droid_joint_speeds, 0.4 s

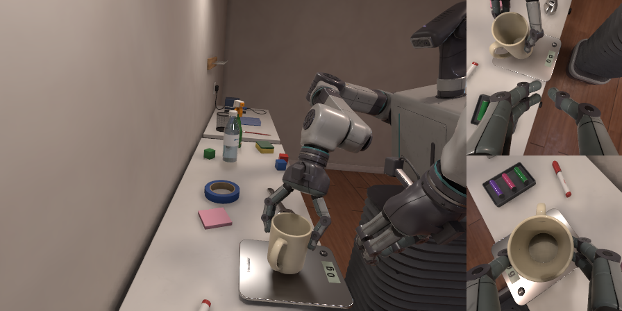R joints 118 -15 -98 76 87 -56 125, 578 336 107, 25 43 -87, 87 -50 0, 70, tips 0 -48 146, 12 40 147, -12 39 146. L joints 123 100 -84 122 118 -95 43, 467 452 173, 10 -39 -91, -97 -26 0, 10, tips 0 14 146, 12 -12 146, -12 -12 146. Torso joints 132. Camera 700 803 446, 1 -93 -37, -100 -4 8

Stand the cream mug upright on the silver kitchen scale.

[0.00, -0.01, -0.03, 0.00, -0.01, 0.02, 0.01, 0.56, 0.000, 0.000, 0.000, 0.000, 0.000, 0.000, 0.000, 0.000, 0.000, 0.00, 0.01, 0.00, 0.00, 0.00, 0.00, 0.00, 0.93, 0.000, 0.000, 0.000, 0.000, 0.000, 0.000, 0.000, 0.000, 0.000, -0.001]
